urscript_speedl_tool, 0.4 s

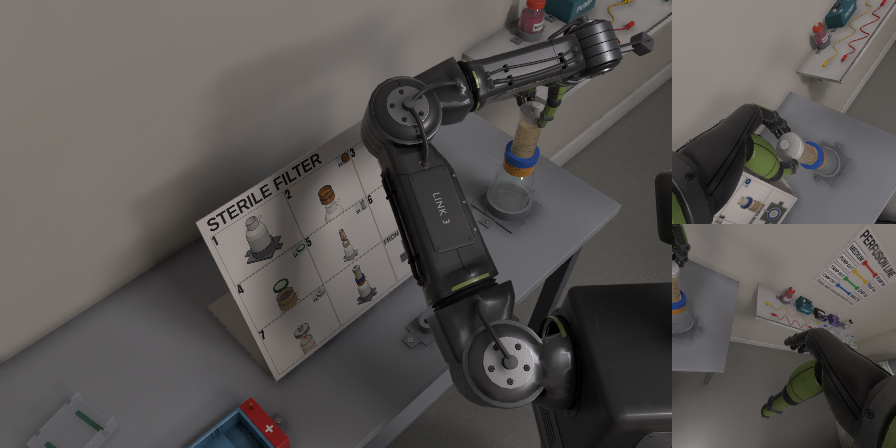R 625 680 879, -1 100 0, -29 0 96, 96, tips 15 -12 123, 21 106 124, 4 106 125, -13 107 122, -28 104 102. L 328 745 881, 0 100 1, 30 1 -96, 41, tips 15 -18 124, 24 -75 126, 6 -74 125, -10 -43 56, -22 -41 51. Base. Camera 1792, 0 76 65, 100 0 0

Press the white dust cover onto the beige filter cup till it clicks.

speedl(in_tool([0.000, 0.000, 0.000, 0.00, 0.00, 0.00]), a=5) # right
rq_move(0) # right
set_thumb([0.000, 0.000, 0.000]) # right
set_index([0.000, 0.000, 0.000]) # right
set_middle([0.000, 0.000, 0.000]) # right
set_ring([0.000, 0.000, 0.000]) # right
set_little([0.000, 0.000, 0.000]) # right
speedl(in_tool([-0.006, 0.000, 0.002, 0.00, 0.00, 0.00]), a=5) # left
rq_move(186) # left
set_thumb([0.000, 0.000, 0.000]) # left
set_index([0.000, 0.000, 0.000]) # left
set_middle([0.000, 0.000, 0.000]) # left
set_ring([0.000, 0.000, 0.000]) # left
set_little([0.000, 0.000, 0.000]) # left
set_base([0.000, 0.000, 0.000])
